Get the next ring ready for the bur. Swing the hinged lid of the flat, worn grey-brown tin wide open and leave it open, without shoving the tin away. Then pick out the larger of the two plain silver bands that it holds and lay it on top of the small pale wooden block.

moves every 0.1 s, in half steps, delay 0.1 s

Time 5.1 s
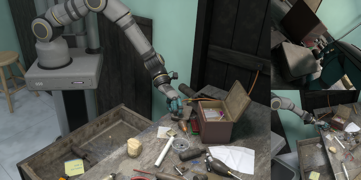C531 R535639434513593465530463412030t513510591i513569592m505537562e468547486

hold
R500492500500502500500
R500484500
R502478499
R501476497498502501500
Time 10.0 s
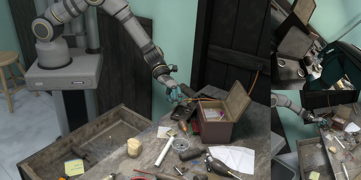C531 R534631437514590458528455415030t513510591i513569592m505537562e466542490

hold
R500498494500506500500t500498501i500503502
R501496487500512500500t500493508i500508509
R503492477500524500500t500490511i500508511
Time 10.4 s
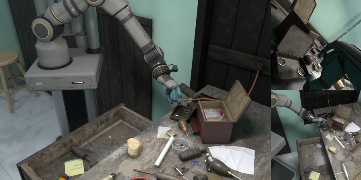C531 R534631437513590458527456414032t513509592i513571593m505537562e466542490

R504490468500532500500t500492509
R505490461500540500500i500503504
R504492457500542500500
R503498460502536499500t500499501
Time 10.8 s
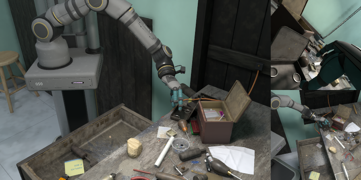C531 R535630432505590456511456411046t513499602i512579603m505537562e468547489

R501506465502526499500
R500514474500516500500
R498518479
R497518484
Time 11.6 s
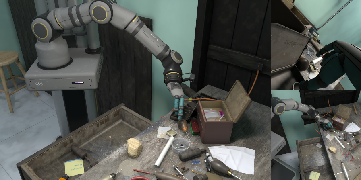C531 R535633425498590456497456410047t513499603i512580604m505537562e472557485

hold
R498506501
R499510503501498497500
R499512503
R500510500
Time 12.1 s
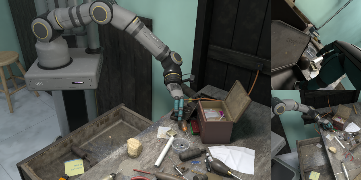C531 R535634425499590456497456410047t513499603i512580604m505537562e472558485

R500506500500500500500
R502502499
R505498502t499500500
R512498502
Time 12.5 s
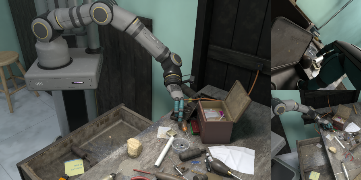C531 R536635425499590456497456410047t513499603i512580604m505537562e472559485

R517498504t498500500
R519500505t500500499
R520500507t501500500
R519498505t501500500
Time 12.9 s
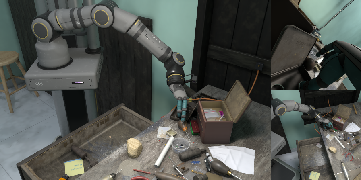C531 R539635426499590456497456410047t512499602i512580604m505537562e473561485

hold
Rt499500500
Rt500499500
hold
Rt501500500
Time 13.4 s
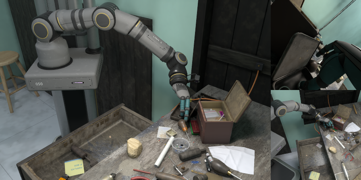C531 R541635426499590456497456410047t512499603i512580604m505537562e474564486

hold
Rt500504496i500495493
R500496500t500509490i500489488
R500490500t500512489i500490489
R500486500t501511491i501490493
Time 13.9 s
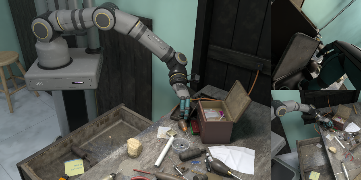C531 R541635426499590456497456410039t513503599i512573598m505537562e474564486

R499484503503500501500t501510496i501490498
R496486506506500500500t501509498i501489499
R496490510511500500500t501512499i501488500
R495496515513500499500t501508500i501492500
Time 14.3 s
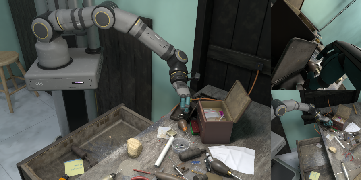C531 R541633427499590457497457410019t514516591i514560591m505537562e473562486

R497502519515500500500
R496504521517500499500t500505500i500497500
R496506521517500499500t500500499i501498499
R496504521519500499500t500504497i502490496m500500498
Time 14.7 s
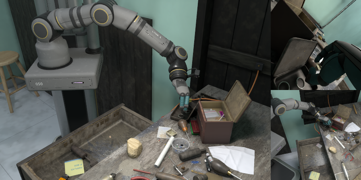C531 R541633430499593464497464407007t514525591i515552592m505537562e472559485

R496504521519500499500t501500500i500499500m499500500
R496504521519500499500t500502501
R496506521518500501500t501506498i500497499m500500499
R497504519518500501500t500501500i500502501m501500500
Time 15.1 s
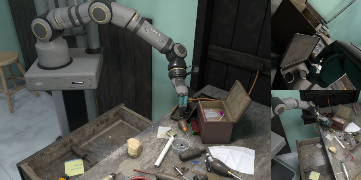C531 R540634434500597474497474403003t515527590i516548591m505537562e471556484

R495508515520500500500
R497510508519500499500m500500501
R497512503521500498500t500499501
R498512501521500498500
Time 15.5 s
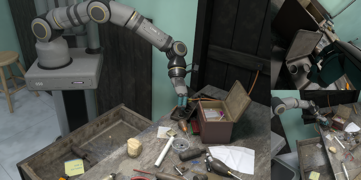C531 R540636437500599484497484401002t515529590i516550591m506536562e470555482

R497510497519500499500
R497508497515500500500
hold
R499502498
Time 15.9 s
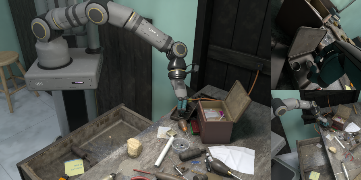C531 R540638438500600495497495400002t515528590i516550592m505536562e469556479

hold
hold
hold
R498506501
R499512503
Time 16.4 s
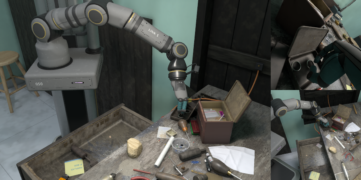C531 R540638437500600497497497400002t515528590i516550592m505536562e469556479

R499520503
R498522501
R498520501
R498514501
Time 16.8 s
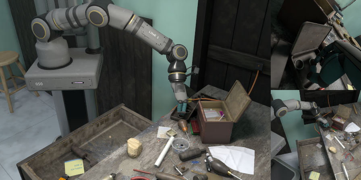C531 R540641438500600496497496400002t515528590i516550592m505536562e470558479

hold
hold
R497500499
Ri499500500
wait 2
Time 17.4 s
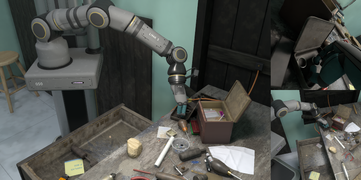C531 R540643438500600496497496400002t515528590i515550591m505536562e470559479

hold
Rt500503500i500498500
Rt500505500i501495500
hold
Rt500504500i501495500
Rt500503500i500496500
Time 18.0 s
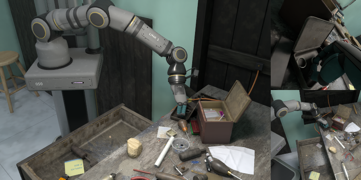C531 R540643438500600496497496400000t515533590i516546592m505536562e470559479

Rt500499500i500499500
R499502498t500501498i500498498m500500499
Rt500502498m500500497
Rt501504498i501496498
Rm500500497
